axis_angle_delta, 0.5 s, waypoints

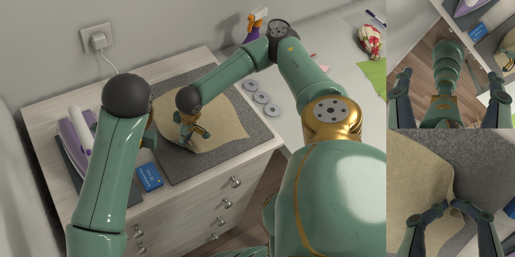R 324 -251 843, -1 1 -100, 29 96 0, 0, tips 0 -5 95, 0 5 94. L 357 -17 1108, 0 0 -100, 0 -100 0, 83, tips 0 50 96, 0 -49 97. Camera 216 251 1642, 10 -56 -82, -96 -27 6

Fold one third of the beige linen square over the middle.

right position: -3.0 -3.3 0.5; rotation: -0.01 0.00 -1.00 39.7; thumb: 0.0 1.1 -0.6; index: 0.0 -1.4 -0.7
left position: 0.0 0.0 0.0
